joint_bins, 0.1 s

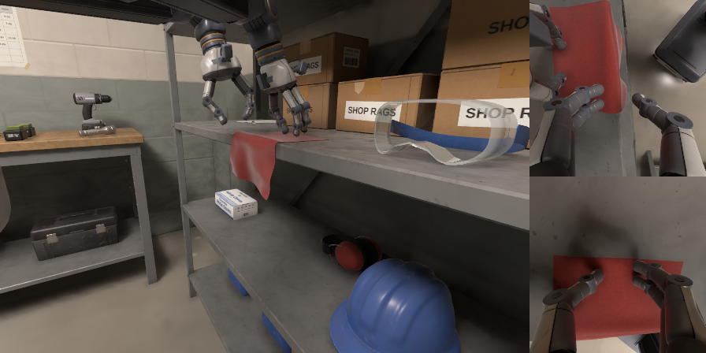R joints 12 93 157 -14 -80 123, 655 -353 970, 17 -27 -95, -71 -70 8, 39, tips 0 -28 146, 12 29 147, -12 28 147. L joints -28 95 266 19 -92 -26, 627 -223 999, -11 -31 -94, -59 79 -19, 39, tips 0 29 146, 12 -27 147, -12 -27 146. Torso joints 660. Camera 40 -444 1018, 94 24 -26, 24 -97 -1

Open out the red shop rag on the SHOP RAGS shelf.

130 128 135 129 128 127 86 128 128 128 128 128 128 128 128 128 126 129 128 125 130 105 81 128 128 128 128 128 128 128 128 128 128
